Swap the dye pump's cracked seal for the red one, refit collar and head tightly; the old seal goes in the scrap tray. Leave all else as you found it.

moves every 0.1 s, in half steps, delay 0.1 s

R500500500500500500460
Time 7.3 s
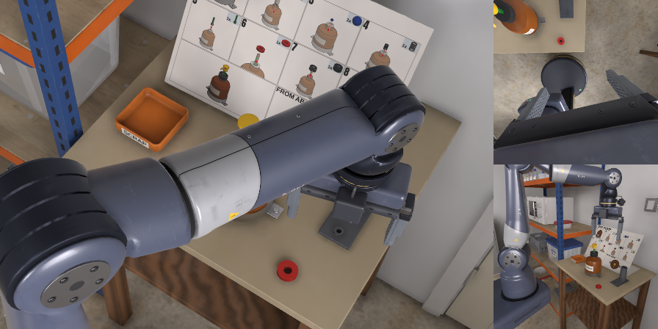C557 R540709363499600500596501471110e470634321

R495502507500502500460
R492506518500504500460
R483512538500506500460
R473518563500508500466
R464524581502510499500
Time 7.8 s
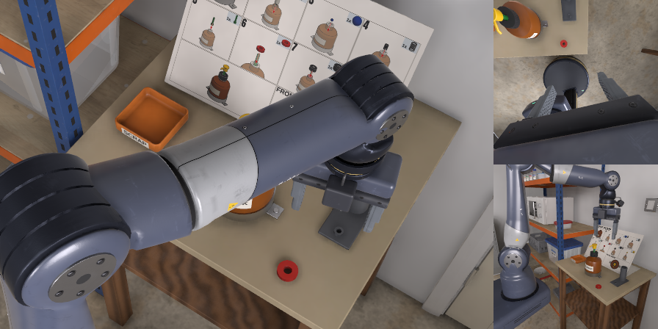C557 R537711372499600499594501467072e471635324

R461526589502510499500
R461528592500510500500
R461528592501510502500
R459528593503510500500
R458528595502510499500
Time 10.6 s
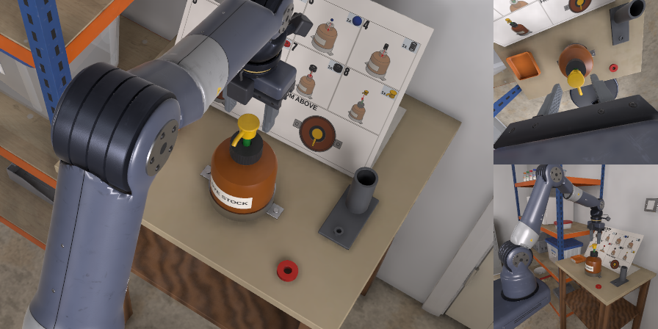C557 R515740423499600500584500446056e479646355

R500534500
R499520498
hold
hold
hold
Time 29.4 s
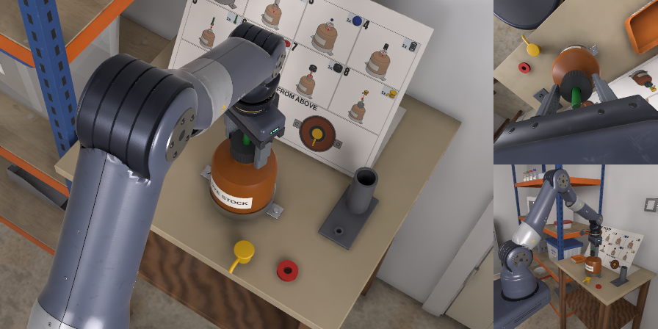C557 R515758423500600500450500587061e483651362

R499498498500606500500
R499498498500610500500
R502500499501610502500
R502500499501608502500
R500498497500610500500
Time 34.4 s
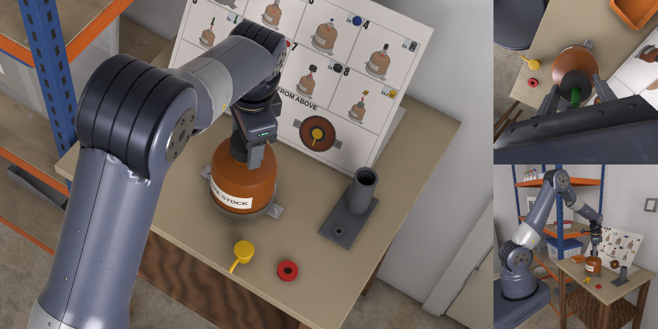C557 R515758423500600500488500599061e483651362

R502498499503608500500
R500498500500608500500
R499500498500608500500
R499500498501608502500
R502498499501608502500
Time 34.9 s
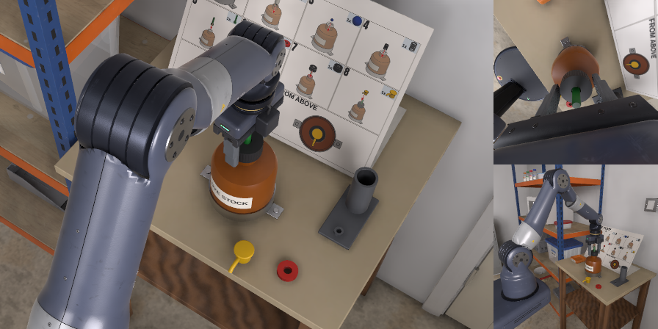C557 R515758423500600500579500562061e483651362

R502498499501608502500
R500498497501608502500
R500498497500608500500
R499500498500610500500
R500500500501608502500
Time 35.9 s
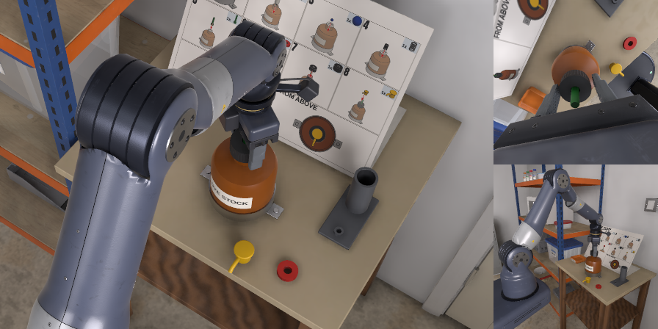C557 R515758423500600499518499402061e483651362

R500500497503608500500
R502498499500608500500
R500498500500608500500
R499500498501608502500
R499498496501608502500
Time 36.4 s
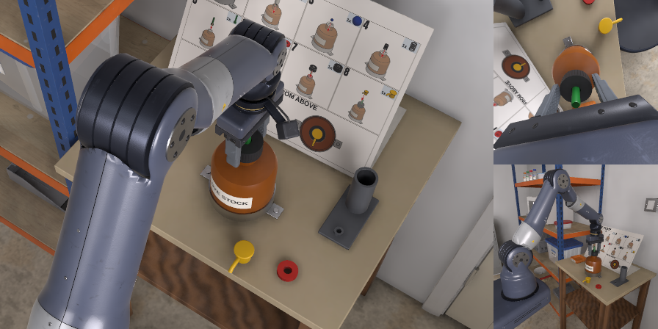C557 R515758423500600499425500434061e483651362

R500498497500608500500
R500498500500606500500
R500500500502586499500
R500500497502562499479
R499498498500526500500
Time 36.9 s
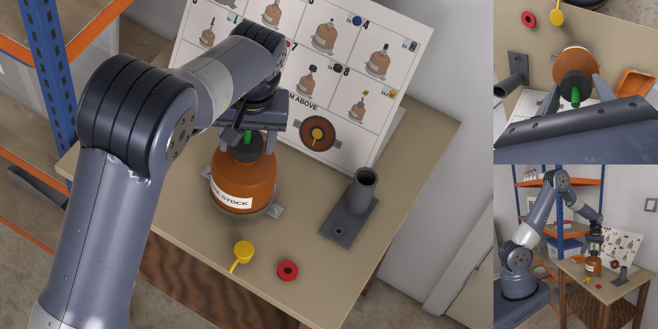C557 R515758423500600500402500518061e483651362

R500498500500496500500
R500498500500464500500
R500498500500438500500
R500498500500416500500
R500498500500400500500
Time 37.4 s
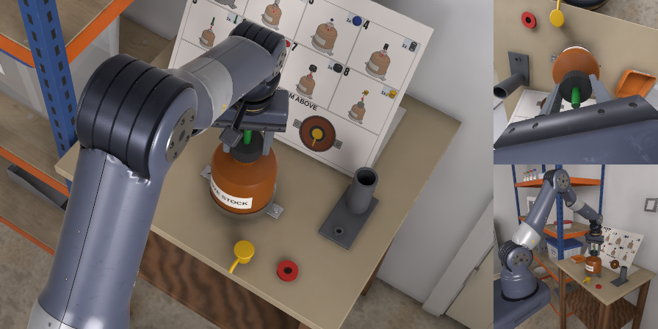C557 R515758423500600500400500493051e483651362

R500498500500392500500
R499498498499392498500
R499498498499392498500
R499498498499390498500
R499498498500392500500
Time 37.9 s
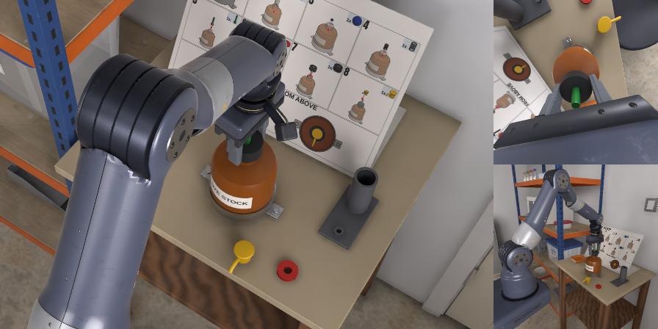C557 R515758423500600500455500411051e483651362

R499498498500394500500
R497498497499392498500
R497498497499394498500
R497498497499394498500
R497498497499390498500
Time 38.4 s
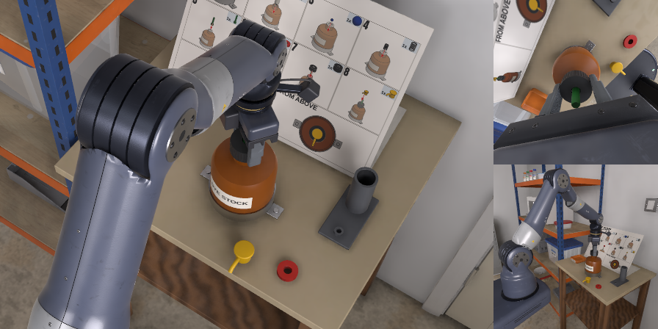C557 R515757423500600500552500415051e483651362

R499498496499392498500
R499498496499392498500
R499498496497392497500
R499498496499392496500
R499498496499394496500
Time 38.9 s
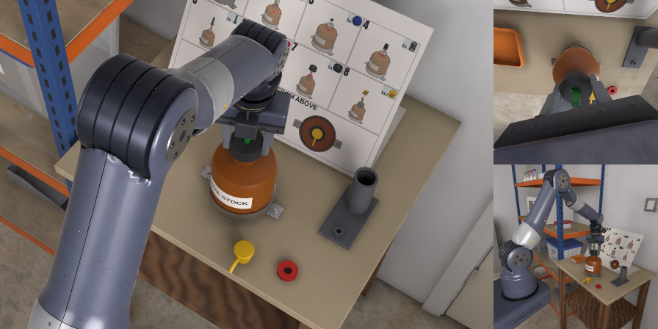C557 R515757423499600500600501501051e483651362

R500498494499392496500
R502498496500390497500
R502496496500394497500
R502496496500392497500
R502496496502392496500
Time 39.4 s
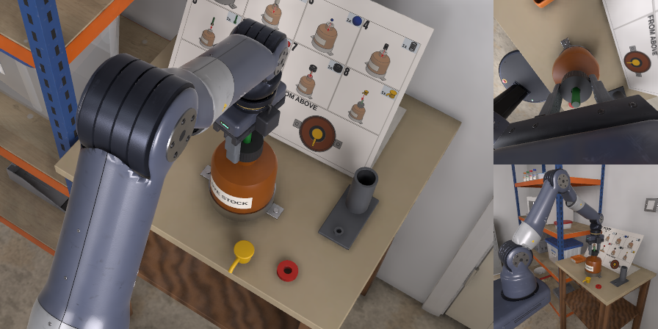C557 R515757423499600500551501586051e483651362

R502494496502392496500
R500494497502392499500
R502494499502394499500
R502492499502394499500
R502492499500414500500
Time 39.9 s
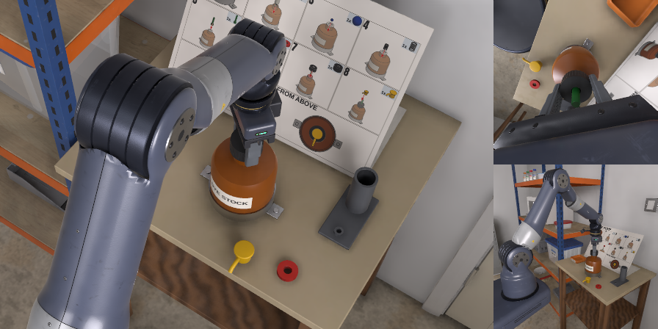C557 R515757423500600500453500588051e482651361

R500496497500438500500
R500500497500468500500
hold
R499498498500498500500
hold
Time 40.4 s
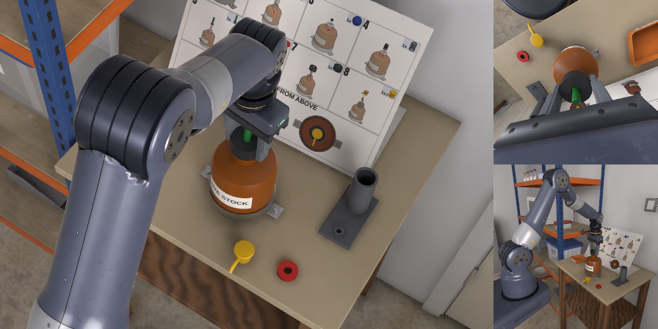C557 R515756423500600500423500564051e482651361

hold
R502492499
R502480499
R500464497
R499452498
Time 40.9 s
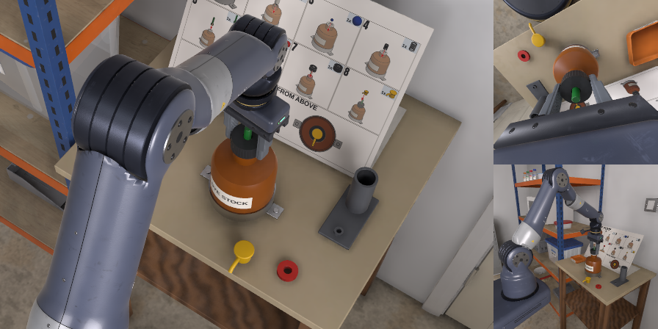C557 R515753423500600500423500564051e482649359

R499444498
R499446498
R500462497
R502474499
hold
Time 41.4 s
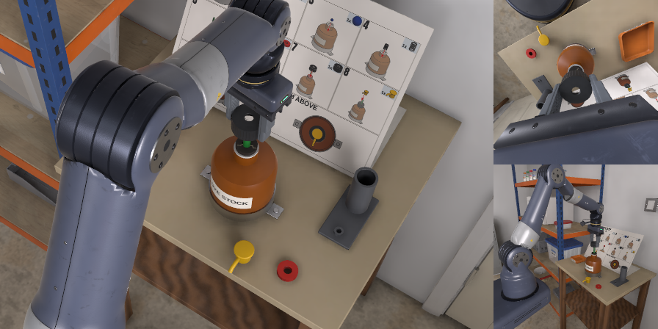C557 R515741423500600500423500564051e479646355

hold
hold
R499498498
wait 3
R499496498
R496494498500504500500
R483488496500518500500
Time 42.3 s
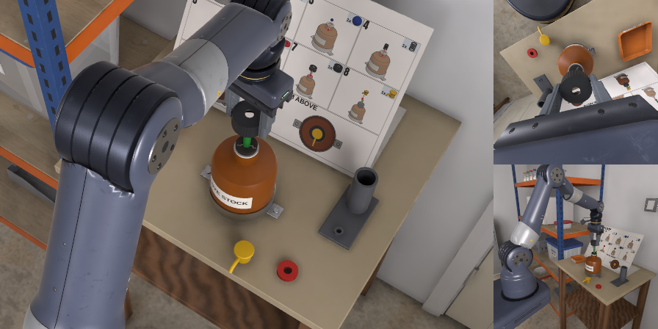C557 R515740423500600500423500564051e479646355

R466490495500534500500
R441510490500554500500
R422536486501568502500
R420560484501572502500
R427576486501574502500
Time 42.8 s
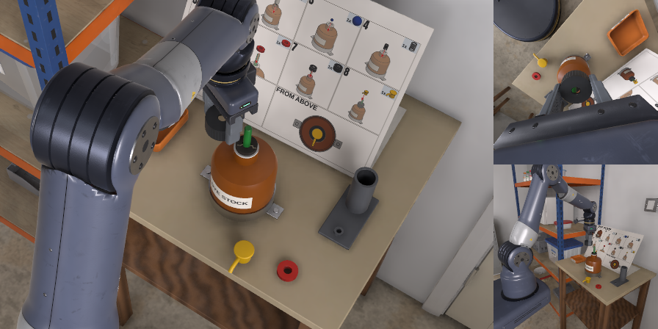C557 R501744421500600500459500591051e473644353

R437590488501576502500
R450594491500574500500
R461604492500574500500
R471604494501572502500
R483596496501560502500
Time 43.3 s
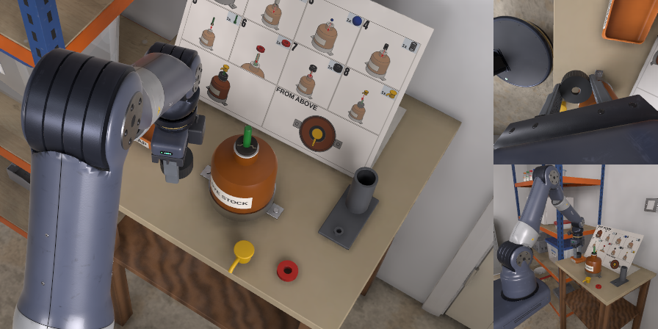C557 R486770419500600500529500596051e471651365

R492588497501546502500
R496570498500524500500
R499550498500508500500
R502532499
R502520499
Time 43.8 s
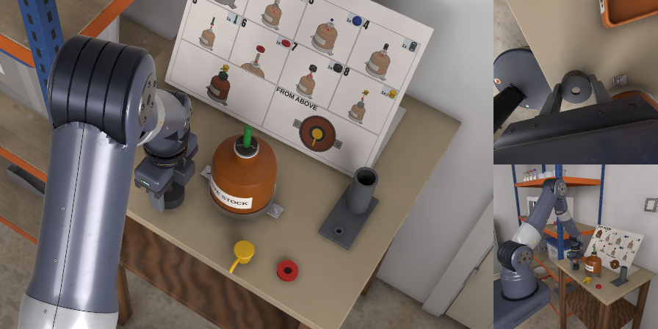C557 R484790418500600499555501584051e473660376

hold
hold
R502498499500500500500
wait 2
R499498498
R499498498500500500515
hold
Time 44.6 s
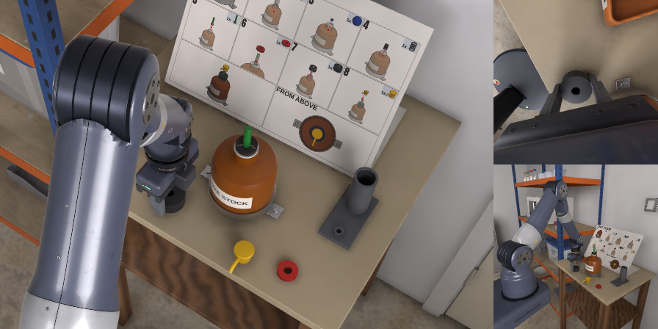C557 R484791418500600499555501584051e473660377

hold
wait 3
R502500499
hold
R502500499502500499500
R503500500
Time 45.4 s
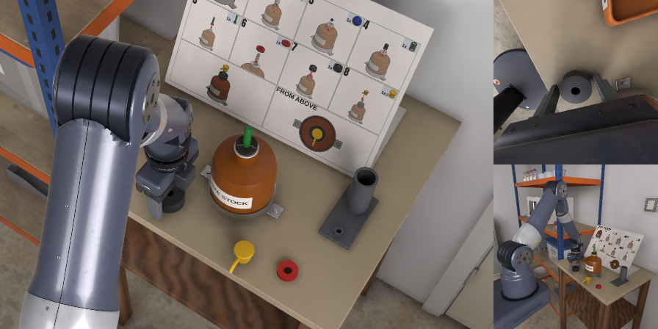C557 R484792418500600499555501584066e474660377

R502500499
hold
hold
R500492497
R500484497
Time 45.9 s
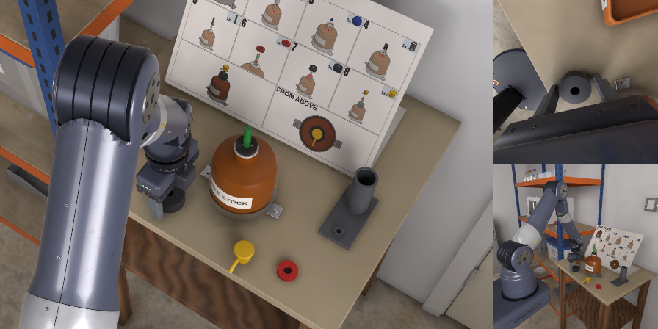C557 R485791418500600500555500584066e473660377

R500468497
R500452497500502500488
R503430497500512500500
R506410498501524502500
R512396495501538502500
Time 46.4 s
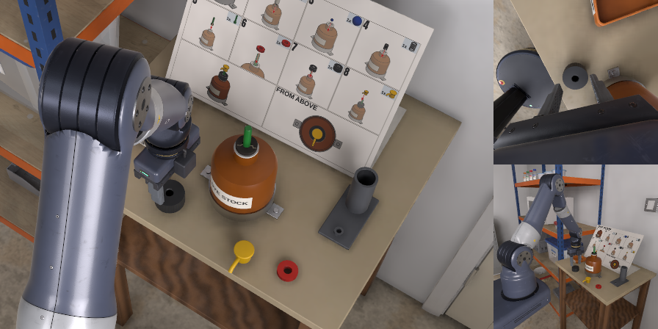C557 R485776418500600500562500578054e471651367

R519394491500546500500
R531398489500550500500
R543398489500552500500
R559408491498552501500
R570422498498550501500
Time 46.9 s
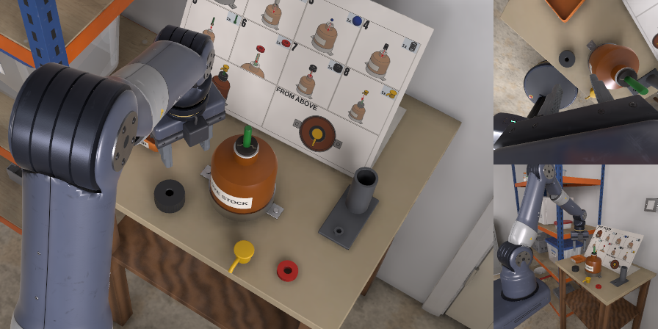C557 R495748416500600500591500541054e471642350

R583444513500552500500
R585470527500550500500
R573494532500552500500
R548516528500550500500
R526540517500552500500
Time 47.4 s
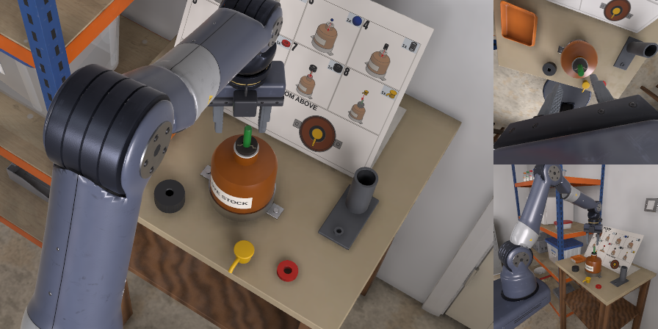C557 R514741422499600500600500493054e479646355

R508558506502550499500
R500558500502550499500
R499548498500550500500
R499534498500542500500
R499518498502530499500
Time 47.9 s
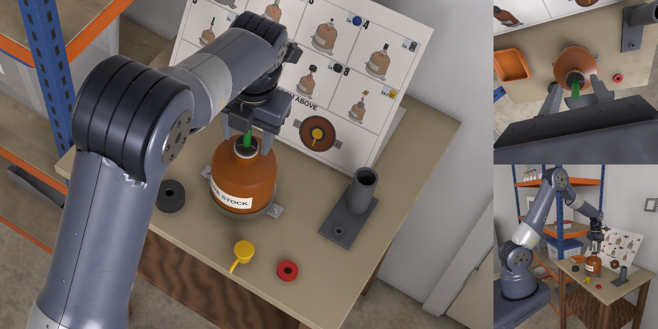C557 R515755423500600500586500449054e482650361

R500508497502516499500
R500502497
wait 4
R499498498
hold
R499498498
hold
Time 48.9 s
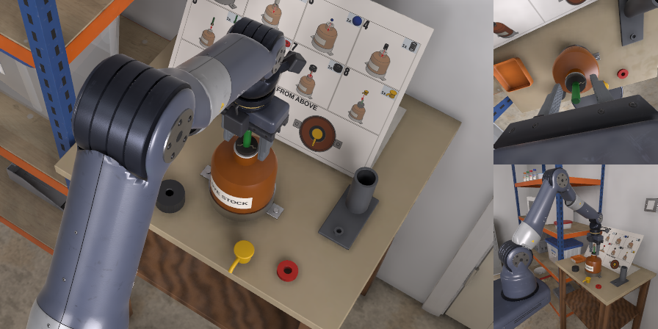C557 R515756423501600500582500443054e482650361

hold
R500498497500500500467
hold
hold
hold
hold
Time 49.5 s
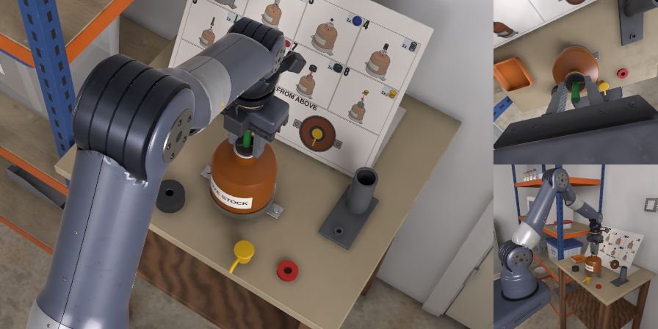C557 R515756423500600500582500443034e482650361

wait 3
R500490500
R500484500
R499482498
R500484497
hold
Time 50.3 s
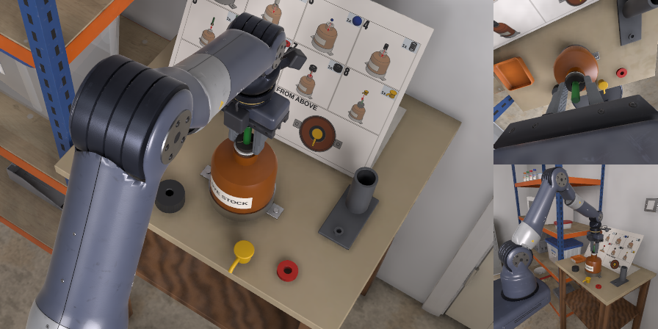C557 R515753423501600500582500443034e481649360

hold
hold
R499508498
R499514498
R500514500
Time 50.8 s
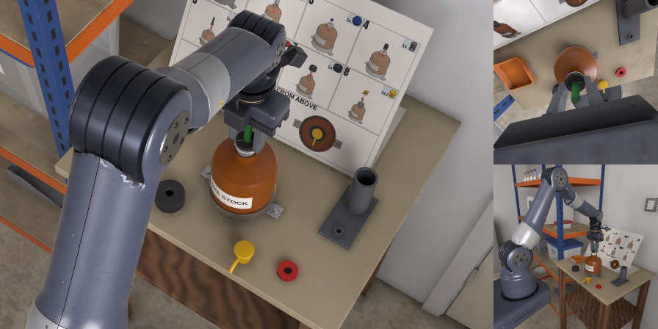C557 R515754423500600500582500443034e482650360

R500510500500498500500
R499506498500494500500
R496502498500488500500
R496498498500484500500
R496498498500480500500
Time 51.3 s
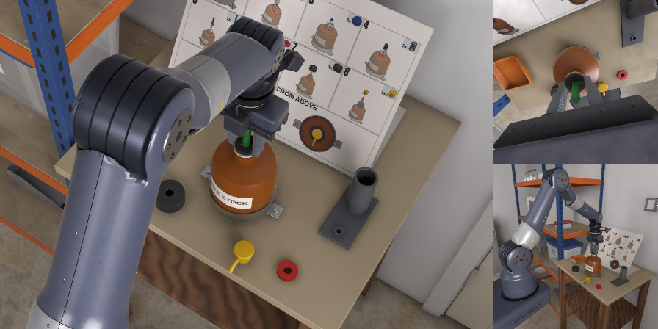C557 R515756423501600500586499449034e482650361

R502498496
R506496495500496500500
R505490496
R502484499
R499482498
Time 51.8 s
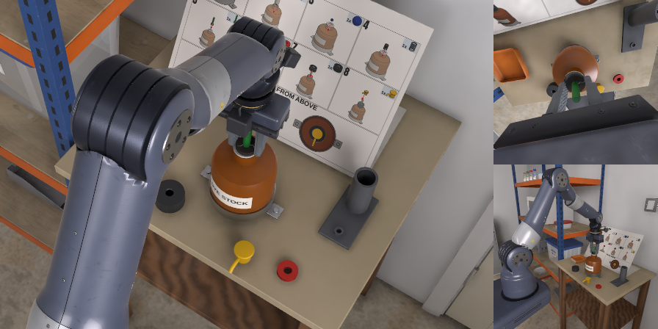C557 R515755423501600500590499455034e482650360

R497486500
hold
hold
hold
hold
R502482496
